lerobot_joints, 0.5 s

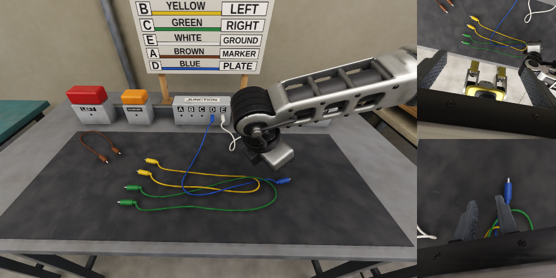R joints 104 27 -110 118 -99 99 152, 394 -158 56, 23 -44 -87, -89 -46 0, 27. L joints 146 9 -118 50 -38 115 -142, 431 107 430, 0 0 -100, 0 -100 0, 110. Torso joints 350. Base. Head 0 43. Camera 123 0 386, 73 0 -68, 0 -100 0
{"right_j1.pos": 104.1, "right_j2.pos": 27.2, "right_j3.pos": -109.9, "right_j4.pos": 118.3, "right_j5.pos": -99.4, "right_j6.pos": 98.6, "right_j7.pos": 151.6, "right_grip.pos": 24, "left_j1.pos": 146.3, "left_j2.pos": 9.5, "left_j3.pos": -118.2, "left_j4.pos": 49.8, "left_j5.pos": -37.6, "left_j6.pos": 114.8, "left_j7.pos": -141.9, "left_grip.pos": 100, "t1.pos": 350.0, "forward.pos": 0.0, "left.pos": 0.0, "turn_left.pos": 0.0, "pan.pos": 0.1, "tilt.pos": 42.9}

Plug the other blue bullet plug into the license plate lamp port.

{"right_j1.pos": 103.5, "right_j2.pos": 31.2, "right_j3.pos": -111.5, "right_j4.pos": 120.5, "right_j5.pos": -96.1, "right_j6.pos": 100.5, "right_j7.pos": 162.9, "right_grip.pos": 26, "left_j1.pos": 146.3, "left_j2.pos": 9.6, "left_j3.pos": -118.2, "left_j4.pos": 50.1, "left_j5.pos": -37.6, "left_j6.pos": 114.7, "left_j7.pos": -141.9, "left_grip.pos": 100, "t1.pos": 350.5, "forward.pos": 0.1, "left.pos": 0.0, "turn_left.pos": 0.0, "pan.pos": 0.0, "tilt.pos": 42.9}
